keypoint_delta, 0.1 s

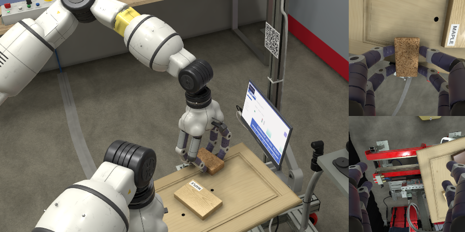R -142 986 667, 0 100 0, -23 0 97, 202, tips 29 -117 235, 29 116 235, -29 116 235, -29 -116 235. L 24 1127 1165, 6 100 -7, -76 0 -65, 58, tips 29 41 234, 29 -42 234, -29 -42 234, -29 42 234. Camera 1180, -5 62 78, 100 8 0

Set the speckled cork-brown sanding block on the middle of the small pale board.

R500500500i500500500m500500500r500500500 L500500500513500511487500489t500475492i500534488m500533489r500466489
